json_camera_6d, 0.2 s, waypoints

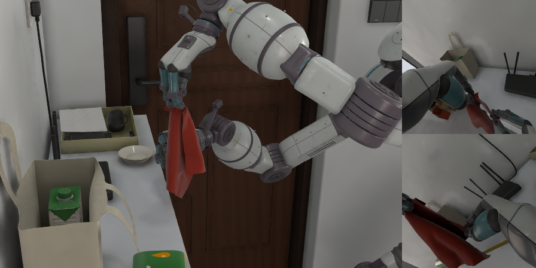R -75 63 1472, -4 45 -89, -100 -3 3, 0, tips 20 49 154, 30 63 155, 4 59 154. L -63 -81 1358, -10 90 43, 56 -30 77, 0, tips 21 -48 152, 29 -64 155, 4 -58 153. Camera 1679, 1 -93 -37
{"right": {"position": [-0.075, 0.063, 1.472], "rotation": [0.009, -0.893, -0.451, -0.999, -0.027, 0.033], "gripper": 0.000, "thumb": [0.020, 0.049, 0.154], "index": [0.030, 0.063, 0.155], "middle": [0.004, 0.059, 0.154]}, "left": {"position": [-0.063, -0.081, 1.358], "rotation": [-0.822, -0.314, 0.474, 0.560, -0.304, 0.771], "gripper": 0.000, "thumb": [0.021, -0.048, 0.152], "index": [0.029, -0.064, 0.155], "middle": [0.004, -0.058, 0.153]}}

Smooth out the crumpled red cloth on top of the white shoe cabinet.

{"right": {"position": [-0.075, 0.063, 1.473], "rotation": [0.009, -0.893, -0.451, -0.999, -0.027, 0.033], "gripper": 0.000, "thumb": [0.026, 0.084, 0.138], "index": [0.028, 0.038, 0.143], "middle": [0.007, 0.049, 0.149]}, "left": {"position": [-0.063, -0.081, 1.358], "rotation": [-0.823, -0.314, 0.474, 0.560, -0.304, 0.771], "gripper": 0.000, "thumb": [0.025, -0.079, 0.138], "index": [0.029, -0.042, 0.144], "middle": [0.007, -0.050, 0.148]}}
